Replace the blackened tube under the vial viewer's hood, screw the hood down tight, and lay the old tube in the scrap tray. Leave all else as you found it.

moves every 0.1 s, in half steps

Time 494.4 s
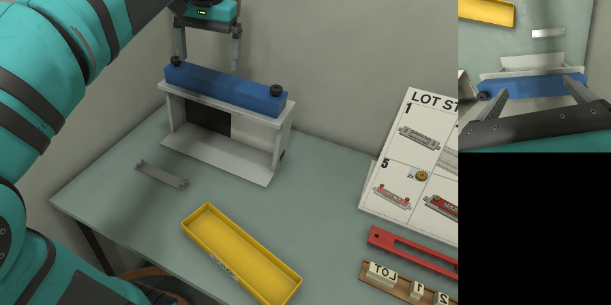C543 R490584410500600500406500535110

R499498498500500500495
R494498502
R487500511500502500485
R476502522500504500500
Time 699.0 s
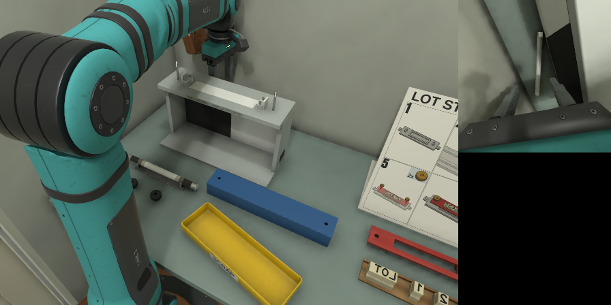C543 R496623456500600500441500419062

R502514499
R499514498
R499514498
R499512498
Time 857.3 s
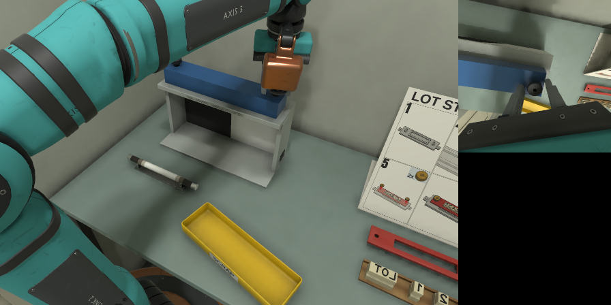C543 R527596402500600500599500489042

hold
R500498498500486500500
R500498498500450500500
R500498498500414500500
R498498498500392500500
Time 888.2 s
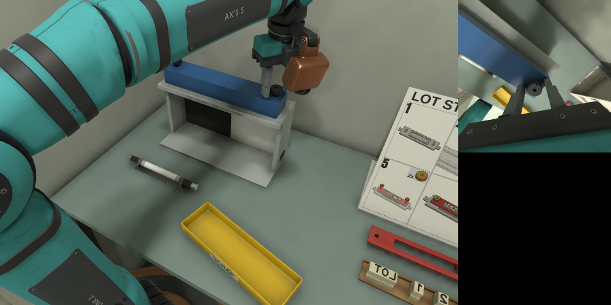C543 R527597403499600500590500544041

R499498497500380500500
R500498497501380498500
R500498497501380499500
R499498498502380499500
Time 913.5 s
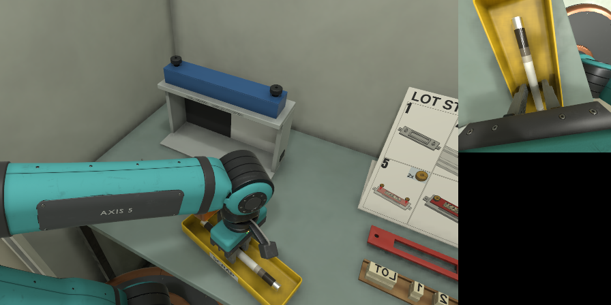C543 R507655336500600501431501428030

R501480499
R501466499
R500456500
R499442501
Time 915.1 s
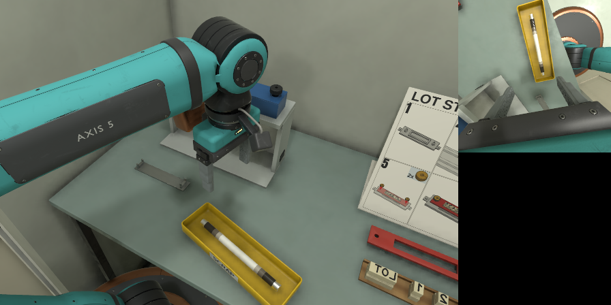C543 R500606352501600500431500428087

R483402541501500501509
R483402541
R483402541500500500507
R484410538
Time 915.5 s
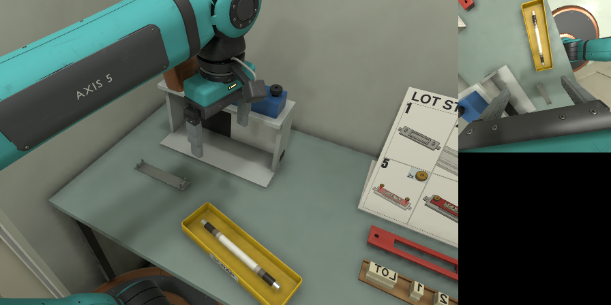C543 R497589359501600500431501428103

R486420535501500501505
R489434529
R491444525
R494458520
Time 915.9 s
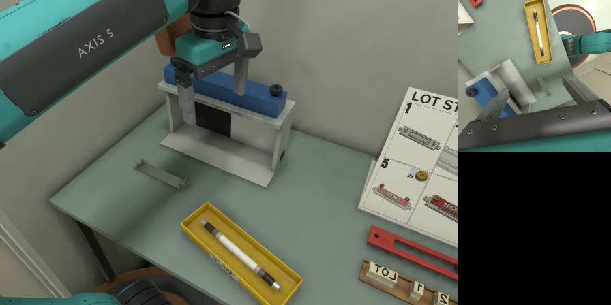C543 R495577364500600501431501428108

R494468514
R496480507
R497488503500500500500
hold
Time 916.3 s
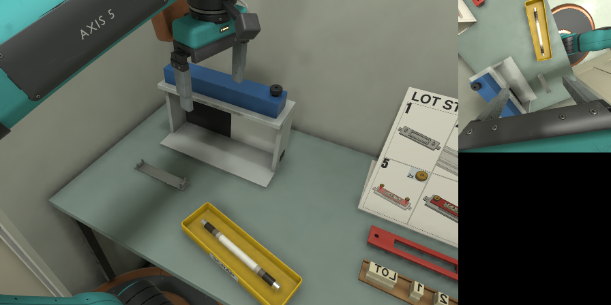C543 R494573366500600501431501428108

hold
hold
hold
hold
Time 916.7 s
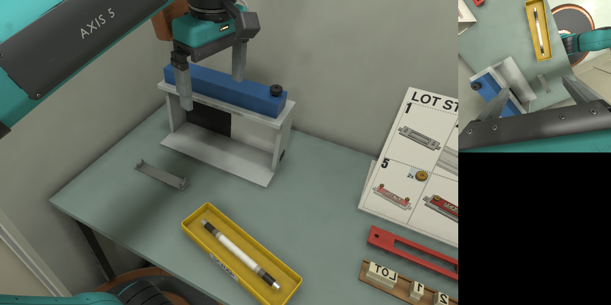C543 R494573366500600501431501428108

hold
hold
hold
hold
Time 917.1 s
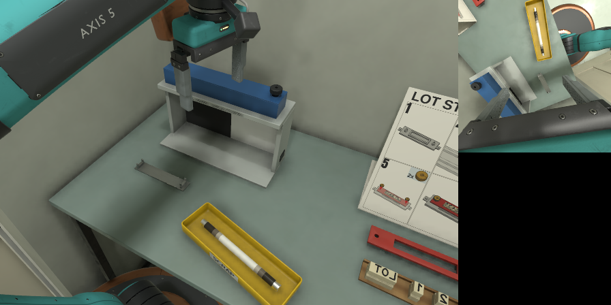C543 R494573366500600501431501428108

done
